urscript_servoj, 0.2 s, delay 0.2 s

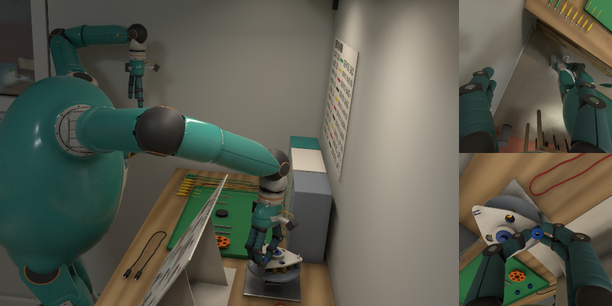R joints 99 99 -103 103 -77 68 -6, 409 -468 101, 0 0 -100, -90 -43 0, 12, tips 0 -14 145, 12 16 146, -12 14 146. L joints 88 123 -51 132 -55 97 -53, 253 376 299, 0 0 -100, 0 -100 0, 126, tips 0 75 145, 12 -74 147, -12 -74 147. Torso joints 468. Base. Camera -59 -1386 691, 35 88 -31, 94 -34 7
servoj([1.7262, 1.7247, -1.8056, 1.7909, -1.3523, 1.1855, -0.1054]) # right
rq_move(231) # right
set_thumb([0.000, -0.014, 0.145]) # right
set_index([0.012, 0.016, 0.146]) # right
set_middle([-0.012, 0.014, 0.146]) # right
servoj([1.5401, 2.1417, -0.8896, 2.3078, -0.9675, 1.6858, -0.9195]) # left
rq_move(0) # left
set_thumb([0.000, 0.075, 0.145]) # left
set_index([0.012, -0.074, 0.147]) # left
set_middle([-0.012, -0.074, 0.147]) # left
set_torso([0.468])
set_base([0.000, 0.000, 0.0000])

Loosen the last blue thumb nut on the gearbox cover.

servoj([1.7149, 1.7277, -1.7979, 1.7980, -1.3559, 1.1858, -1.0043]) # right
rq_move(255) # right
set_thumb([0.000, -0.003, 0.141]) # right
set_index([0.012, 0.008, 0.143]) # right
set_middle([-0.012, 0.009, 0.144]) # right
servoj([1.5376, 2.1382, -0.8914, 2.3083, -0.9697, 1.6847, -0.9173]) # left
set_base([0.000, 0.000, -0.0001])
